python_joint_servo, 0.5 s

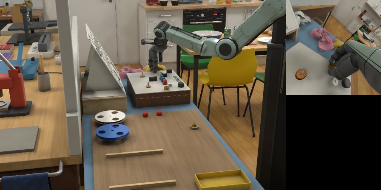R joints 95 37 69 -28 -80 49, -59 -698 94, 1 -1 -100, -82 -57 0, 16, tips 20 38 148, 30 74 150, 7 72 149, -13 52 67. Torso joints 720. Base. Camera 1725 138 656, -84 -43 -34, -45 89 -2
arm.servo_j([1.656, 0.639, 1.198, -0.480, -1.404, 0.856])
arm.gripper.move(0.016)
arm.move_thumb(0.020, 0.038, 0.148)
arm.move_index(0.030, 0.074, 0.150)
arm.move_middle(0.007, 0.072, 0.149)
arm.move_ring(-0.013, 0.052, 0.067)
torso.move(0.720)
base.move(0.000, 0.000, 0.000)

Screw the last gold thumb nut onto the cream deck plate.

arm.servo_j([1.617, 0.728, 1.034, -0.598, -1.507, 1.162])
arm.gripper.move(0.001)
arm.move_thumb(0.021, 0.056, 0.142)
arm.move_index(0.029, 0.065, 0.147)
arm.move_middle(0.007, 0.064, 0.146)
